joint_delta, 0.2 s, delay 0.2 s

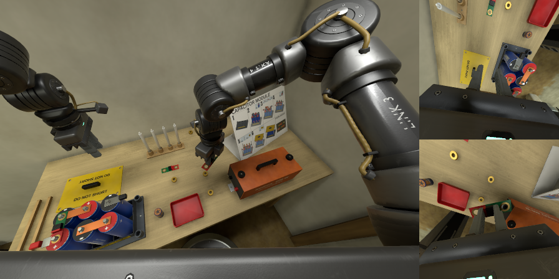R joints 111 -1 -112 110 -62 12 -35, 424 -7 208, 0 0 -100, 82 -58 0, 20. L joints 133 55 -124 129 -77 20 89, 406 369 303, 0 0 -100, -94 -35 0, 27. Torso joints 805. Base. Camera 128 -1 677, 65 -1 -76, -1 -100 0

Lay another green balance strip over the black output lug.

R501497501498499502502480 L501504499500499499497500 B500500527
